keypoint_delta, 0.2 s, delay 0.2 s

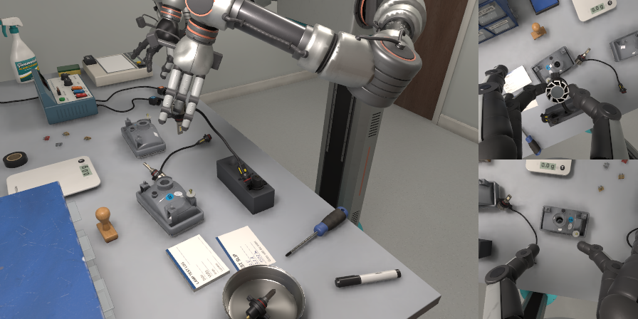R -246 396 1097, -31 91 -29, -68 0 73, 56, tips 0 -38 145, 23 102 129, 0 36 147, -23 102 129. L -131 344 748, -37 93 -1, -5 -1 100, 25, tips 0 21 144, 23 -78 145, 0 -22 146, -23 -77 145. Camera 630, 0 55 84, 100 0 0

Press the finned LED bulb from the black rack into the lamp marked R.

R500500500504500497497500503t500500501i500500500m500501499r500500500 L501568500499500485498499514t500471486i500500500m500544473r500499500
